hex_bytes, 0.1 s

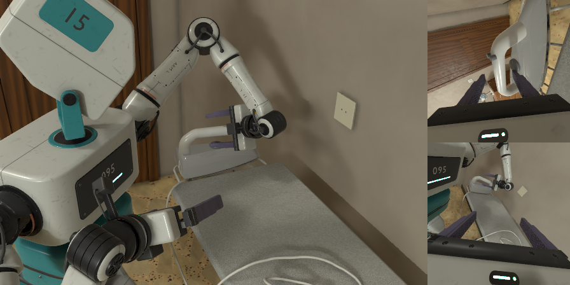R -52 537 706, 41 36 84, 87 -42 -24, 128. L -1 675 1291, -61 42 67, 13 89 -44, 78. Camera 1669, 0 49 87, 100 0 0

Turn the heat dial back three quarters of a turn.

8008008008008008000008027ED7927F080C7EF608
